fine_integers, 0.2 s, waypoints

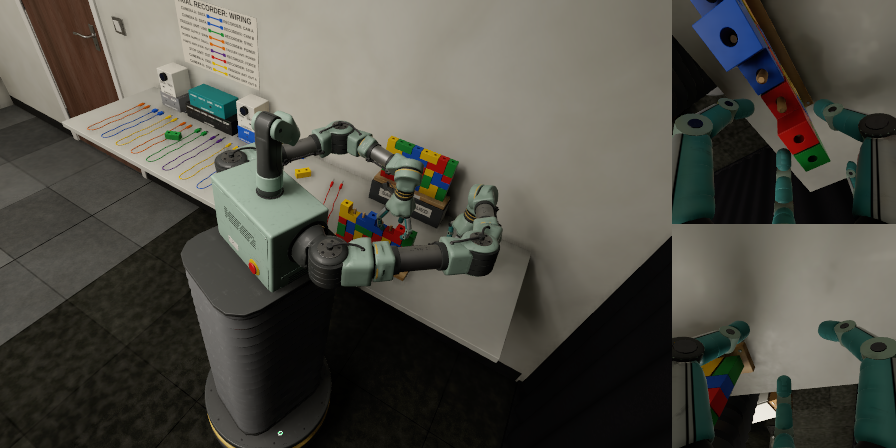R 600 -287 145, 2 6 -100, -41 -91 -6, 79, tips 0 -47 147, 41 24 147, -41 24 147. L 445 -124 198, 7 1 -100, 95 29 7, 69, tips 0 42 147, 37 -21 147, -37 -21 147. Base. Camera -380 -626 1069, 53 50 -69, 75 -66 10
59966,-28695,14483,-30121,6522,-149,7854,0,-4723,14653,4089,2359,14656,-4100,2374,14673,44509,-12423,19757,18377,24852,713,6876,0,4246,14698,3667,-2124,14698,-3653,-2134,14675,0,0,0

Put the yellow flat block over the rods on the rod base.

63571,-22762,10563,-29381,7570,-373,7897,0,-4687,14652,4131,2372,14659,-4164,2414,14667,44462,-12430,22831,18393,24862,707,6933,0,4258,14687,3748,-2203,14705,-3737,-2208,14684,-3,-15,-2
